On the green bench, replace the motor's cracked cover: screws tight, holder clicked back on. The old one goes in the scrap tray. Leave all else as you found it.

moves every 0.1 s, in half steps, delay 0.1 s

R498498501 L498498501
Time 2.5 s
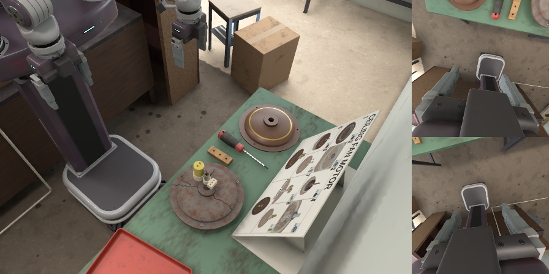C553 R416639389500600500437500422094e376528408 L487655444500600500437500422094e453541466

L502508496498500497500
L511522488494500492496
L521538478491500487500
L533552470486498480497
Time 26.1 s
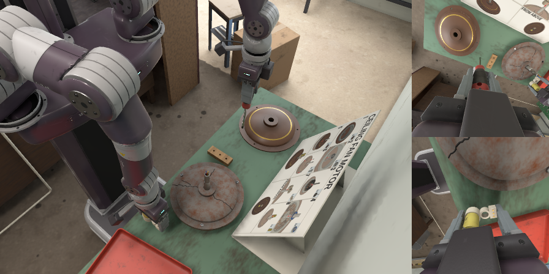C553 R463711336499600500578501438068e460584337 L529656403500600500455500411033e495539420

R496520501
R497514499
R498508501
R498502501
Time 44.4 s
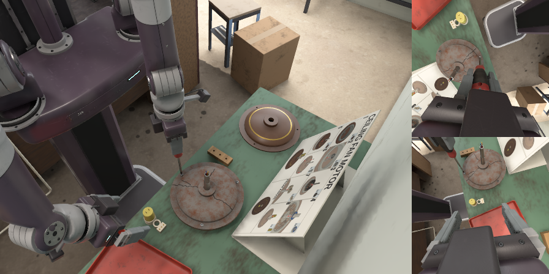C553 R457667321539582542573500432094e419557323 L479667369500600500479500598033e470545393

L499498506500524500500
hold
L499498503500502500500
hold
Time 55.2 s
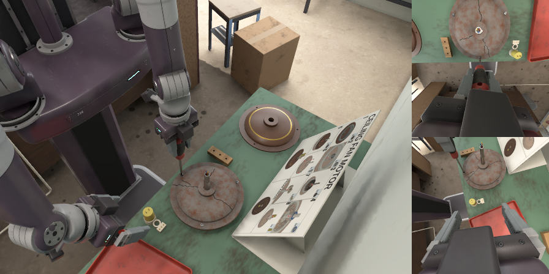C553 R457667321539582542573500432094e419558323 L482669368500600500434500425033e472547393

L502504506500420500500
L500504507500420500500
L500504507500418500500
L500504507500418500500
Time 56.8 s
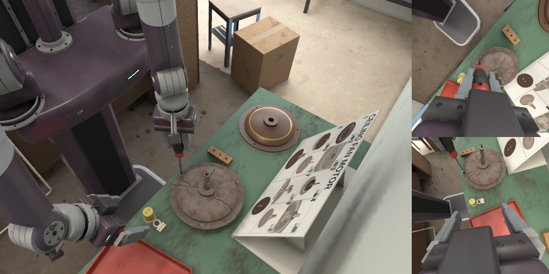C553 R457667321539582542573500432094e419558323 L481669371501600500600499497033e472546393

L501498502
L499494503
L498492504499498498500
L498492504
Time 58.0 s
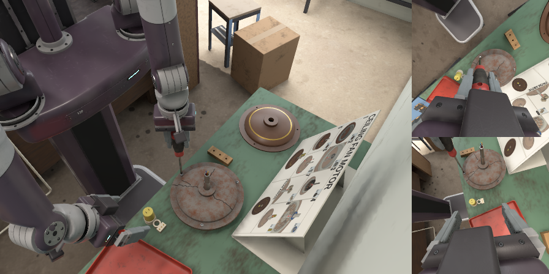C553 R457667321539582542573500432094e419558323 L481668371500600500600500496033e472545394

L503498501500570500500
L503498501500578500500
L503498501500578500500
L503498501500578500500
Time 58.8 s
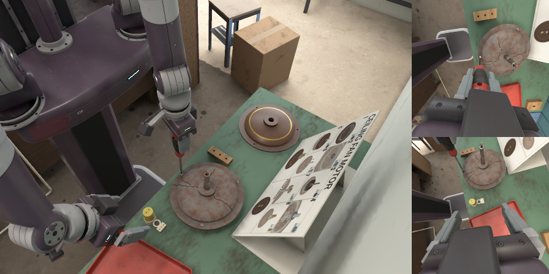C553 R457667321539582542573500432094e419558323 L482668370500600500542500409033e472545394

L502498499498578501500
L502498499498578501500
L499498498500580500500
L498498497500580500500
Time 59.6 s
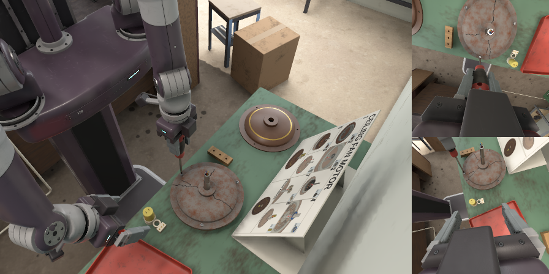C553 R457667321539582542573500432094e419558323 L482668368500600500433500426033e472546393

L494498502500580500500
L496498501500578500500
L497498502500578500500
L495498503500580500500
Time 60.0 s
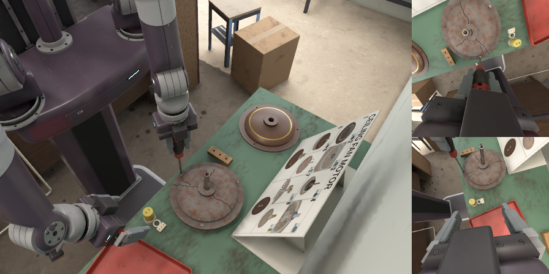C553 R457667321539582542573500432094e419558323 L481668368500600500403500476033e471546393

L495498503500580500500
L495498503500580500500
L497498502500578500500
L495498506499578498500
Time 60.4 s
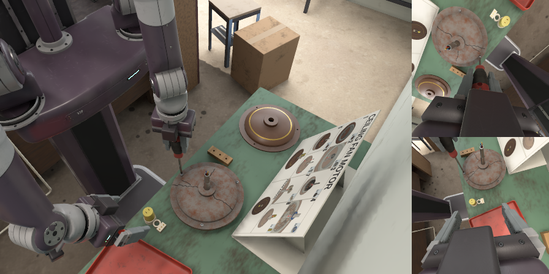C553 R457667321539582542573500432094e419558323 L480667368500600500406500534033e471546393

L496498508499580498500
L497498507500580500500
L497498507500580500500
L499498506500578500500
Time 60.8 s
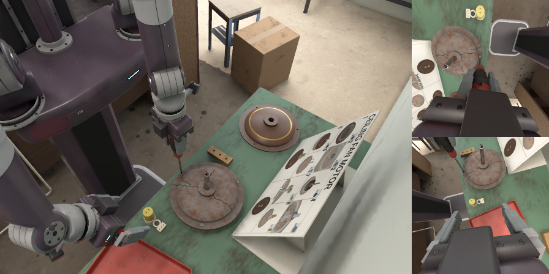C553 R457667321539582542573500432094e419558323 L479667369500600500441500581033e470545393

L499498506500576500500
L499498506500562500500
L498498504500546500500
L498502501500526500500
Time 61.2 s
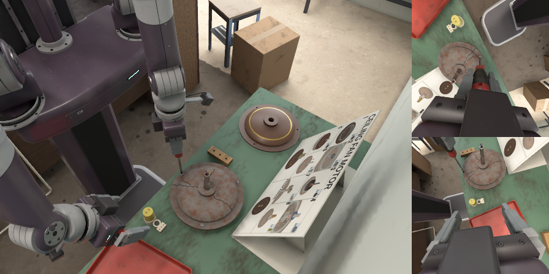C553 R457667321539582542573500432094e419558323 L479667370500600500487500599033e470545394

L498504501
L498506501
L497504502499496498500
L498502504497484499500
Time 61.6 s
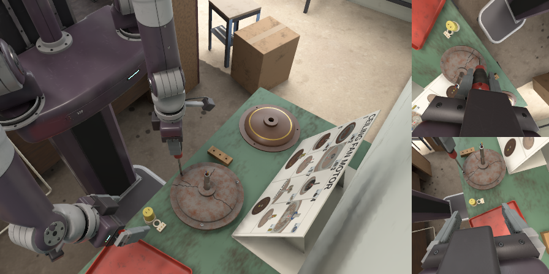C553 R457667321539582542573500432094e419558323 L479669369500600501495499600033e470546393

L501500502498466501500
L499500498500444500500
L501500497500430500500
L501500497500424500500
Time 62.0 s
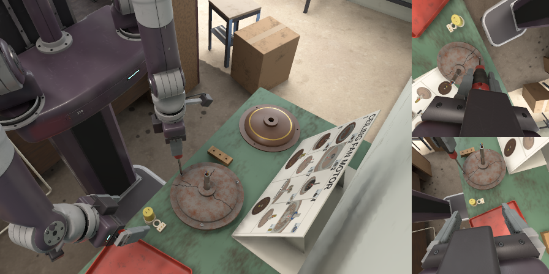C553 R457667321539582542573500432094e419558323 L479669369501600500465500594033e470546392

L504500499498420501500
L504500499498420501500
L504500499500420500500
L501500502499420498500
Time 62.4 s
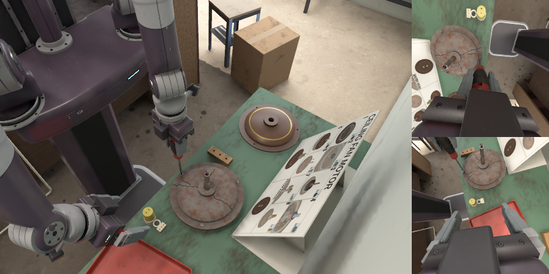C553 R457667321539582542573500432094e419558323 L480669368499600500419499559033e471547392

L501500502499420498500
L504500499500420500500
L503500501500422500500
L506500505498422501500
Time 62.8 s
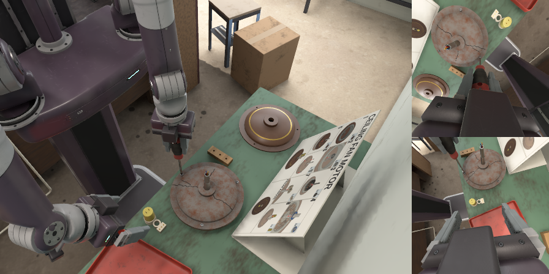C553 R457667321539582542573500432094e419558323 L480669368500600500400500503033e471547392

L506500505498422501500
L505500504500420500500
L503500505502420499500
L503500505502420499500
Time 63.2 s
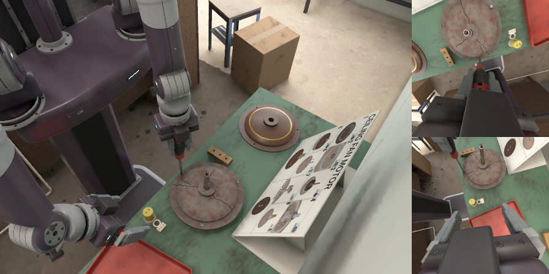C553 R457667321539582542573500432094e419558323 L481669368499600500415499447033e472547392

L503500508500422500500
L503500508500422500500
L503500508500420500500
L501502509500420500500
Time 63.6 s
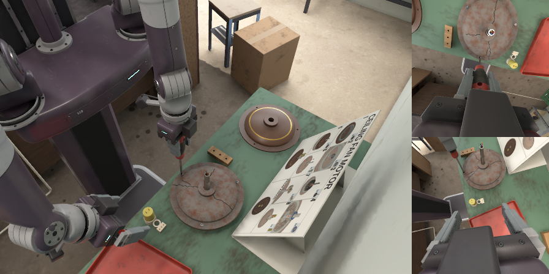C553 R457667321539582542573500432094e419558323 L482669369500600500459499409033e473546393

L500502507500420500500
L499502506502422499500
L498500504502422499500
L497500507500420500500
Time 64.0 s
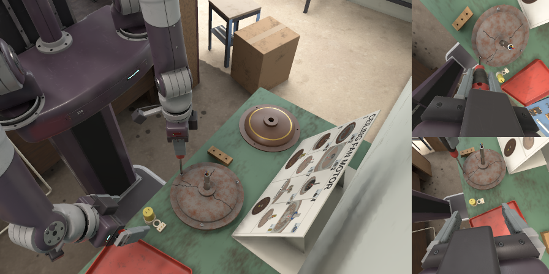C553 R457667321539582542573500432094e419558323 L482669370500600500516500401033e473546393

L498502508498420501500
L498500508498422501500
L496500505500422500500
L496500505500420500500
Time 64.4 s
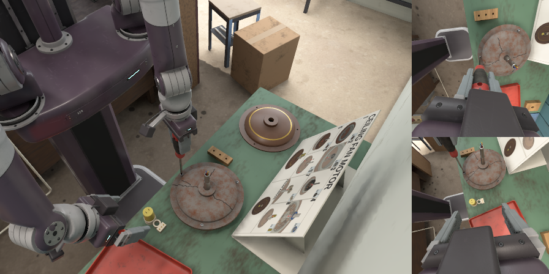C553 R457667321539582542573500432094e419558323 L482669371500600500568500427033e473546393

L495502503500420500500
L495500503500420500500
L495500503500424500500
L498500504498438501500
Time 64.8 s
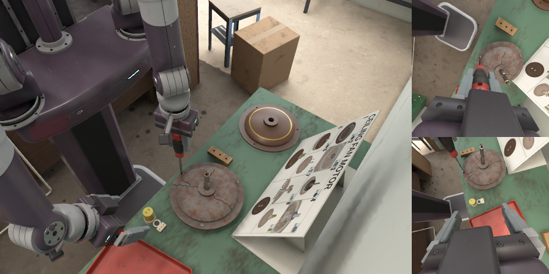C553 R457667321539582542573500432094e419558323 L481669371500600500597500477033e472546393

L496500505497454499500
L497498502499474498500
L497494502
L498492501
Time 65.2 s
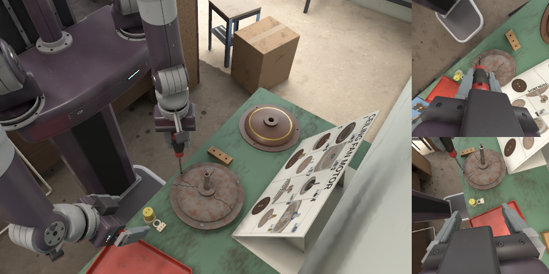C553 R457667321539582542573500432094e419558323 L481669371500600500600500506033e472546394

L498490501
L498492501
hold
hold
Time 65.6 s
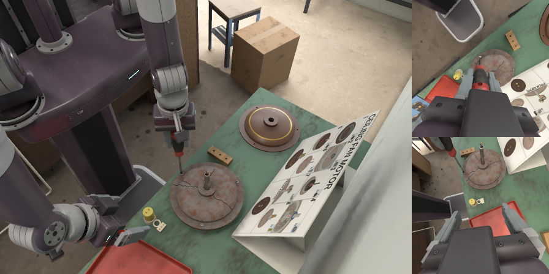C553 R457667321539582542573500432094e419558323 L480667371500600500600500506033e471545394

L499498503
L499498503500504500500
L501498502500518500500
L501498502500534500500
L503498501500554500500
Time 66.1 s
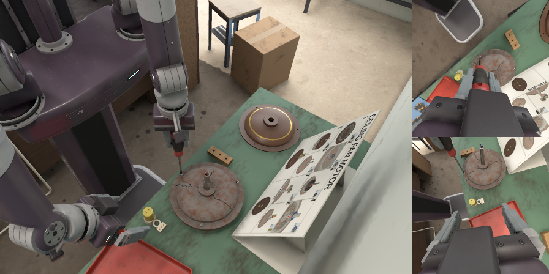C553 R457667321539582542573500432094e419558323 L481667371500600500600500496033e472545394

L503498501500570500500
L504498499500576500500
L504498499500578500500
L503498501500580500500
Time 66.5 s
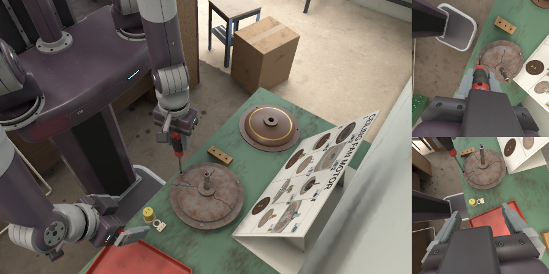C553 R457667321539582542573500432094e419558323 L481667371500600500585500448033e472545394

L503498501500580500500
L502498499500578500500
L502500499500578500500
L502500499500580500500
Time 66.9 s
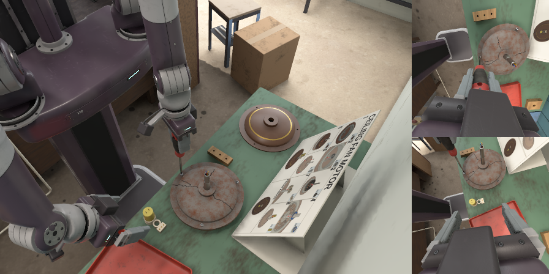C553 R457667321539582542573500432094e419558323 L482667370500600500542500409033e472545394

L499498498500580500500
L499498498500578500500
L499498498500578500500
L498498497500580500500
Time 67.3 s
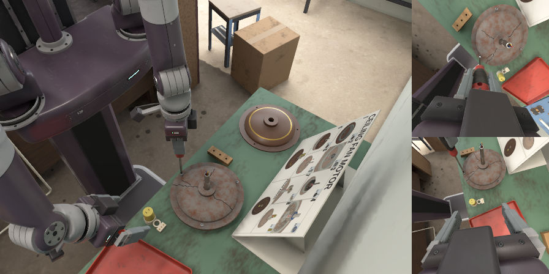C553 R457667321539582542573500432094e419558323 L482667369500600500485500401033e472545394

L496498498500580500500
L496498498500578500500
L496498498500578500500
L497498499500580500500
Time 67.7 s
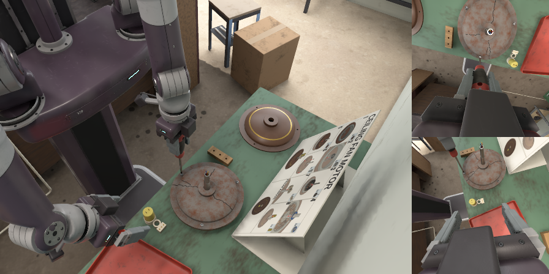C553 R457667321539582542573500432094e419558323 L482667368500600500433500426033e472545393

L496498501500580500500
L496498501500580500500
L495498503500578500500
L495498503500578500500
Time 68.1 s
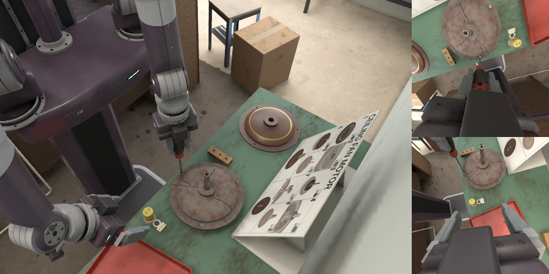C553 R457667321539582542573500432094e419558323 L481667368500600500403500477033e471545393

L495498503500580500500
L495498503500580500500
L495498503500578500500
L496498505500578500500
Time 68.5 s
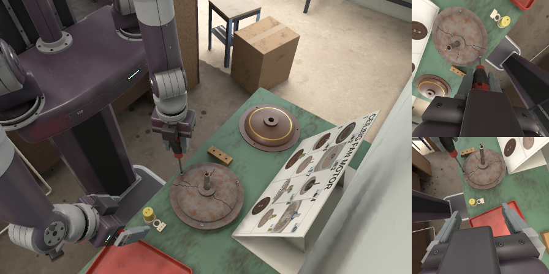C553 R457667321539582542573500432094e419558323 L480667368500600500406500534033e471545393

L496498505500580500500
L496500505500580500500
L496500505500580500500
L500498510498580501500
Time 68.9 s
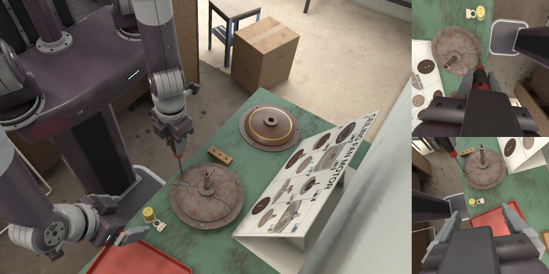C553 R457667321539582542573500432094e419558323 L479668369500600500441500581033e470545393

L501498509498576501500
L499498506500562500500
L497498507499546498500
L496502505499524498500
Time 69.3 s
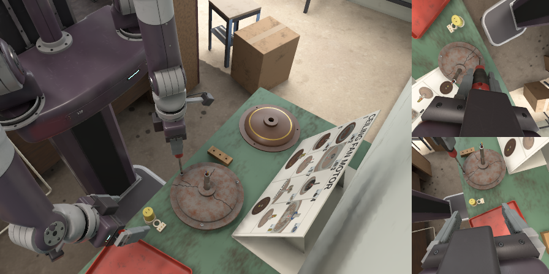C553 R457667321539582542573500432094e419558323 L479667369500600500488500599033e471545394

L499506503500508500500
L501506502
L501504502500496500500
L500502500499484498500
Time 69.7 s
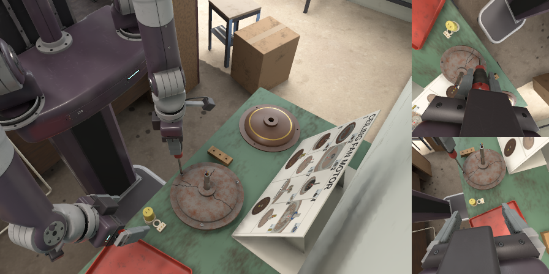C553 R457667321539582542573500432094e419558323 L479669370500600500495500600033e471546393

L500500500499466498500
L499500498499444498500
L501500497499428498500
L502500499497422499500
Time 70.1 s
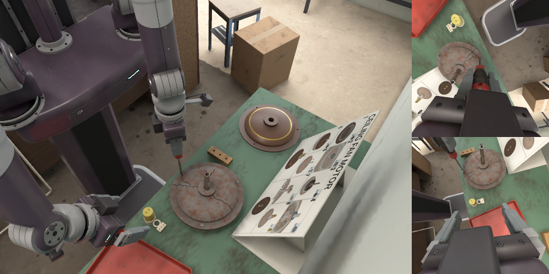C553 R457667321539582542573500432094e419558323 L479669369500600500465500594033e471546392

L505500497498420501500
L503500498498420501500
L501500497499420498500
L502500499499420498500
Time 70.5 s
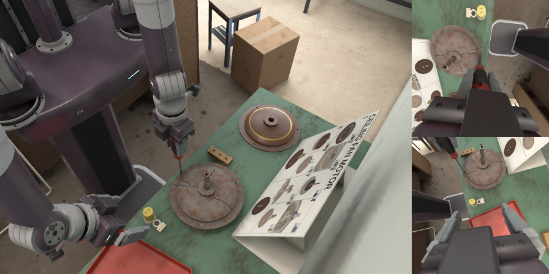C553 R457667321539582542573500432094e419558323 L480669368500600500419499559033e471546392

L504498502497420499500
L504500502497420499500
L503500501499420498500
L506500501500420500500
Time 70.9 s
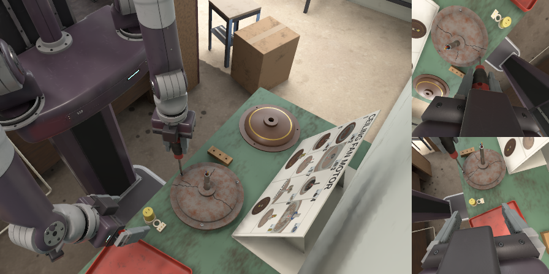C553 R457667321539582542573500432094e419558323 L480669368500600500400500503033e471546392

L506500501500422500500
L502500503499422498500
L503500505499422498500
L503500508497420499500
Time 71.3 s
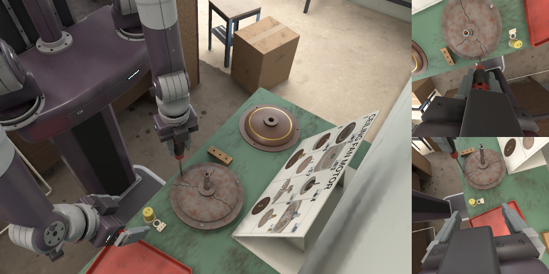C553 R457667321539582542573500432094e419558323 L481669368500600500415500447033e472547392

L505500507498420501500
L503500505500422500500
L503500505500422500500
L500500507499420498500
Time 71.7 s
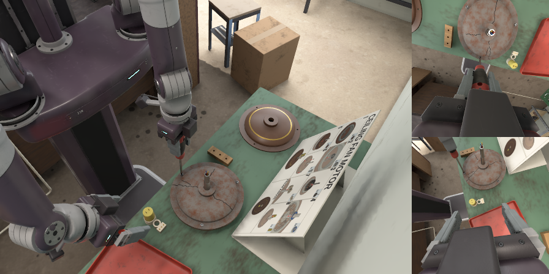C553 R457667321539582542573500432094e419558323 L482669369500600500459500409033e473546393

L498500508499420498500
L502500506500422500500
L499500506500422500500
L499500506500420500500
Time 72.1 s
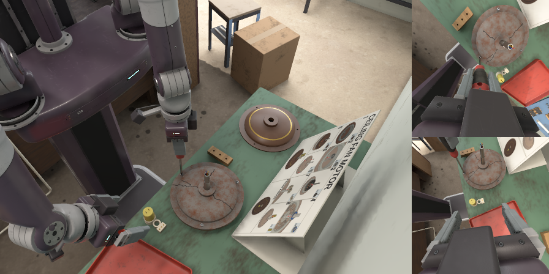C553 R457667321539582542573500432094e419558323 L482669370500600500516500401033e473546393

L499500506500422500500
L498500504500422500500
L495500506499420498500
L496500508497420499500
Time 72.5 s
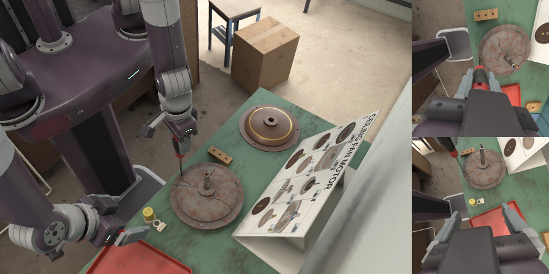C553 R457667321539582542573500432094e419558323 L482669370500600501569500427033e472546393

L496500505498422501500
L494500502500422500500
L496500501500424500500
L495502503497438499500
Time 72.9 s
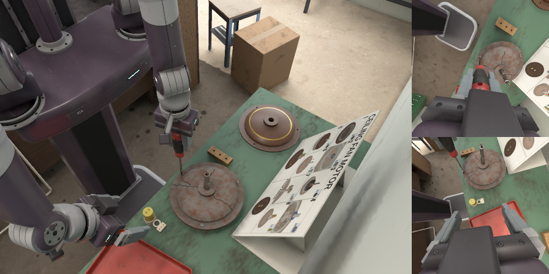C553 R457667321539582542573500432094e419558323 L481669371500600501597500477033e472546394

L497500502497454499500
L497498502497476499500
L499494503
L500490500500500500500
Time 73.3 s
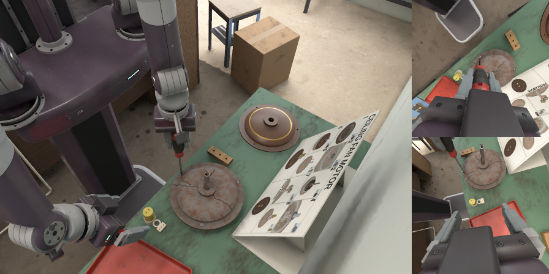C553 R457667321539582542573500432094e419558323 L481668371500600500600500506033e472545394

L500488500
hold
hold
L499498503
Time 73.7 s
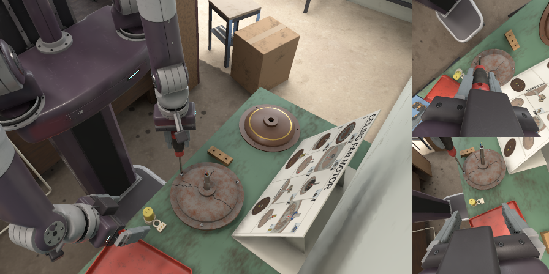C553 R457667321539582542573500432094e419558323 L481667371500600500600500506033e471545395

hold
L499498503500504500500
L499498503500518500500
L501498502500534500500
L501498502500554500500
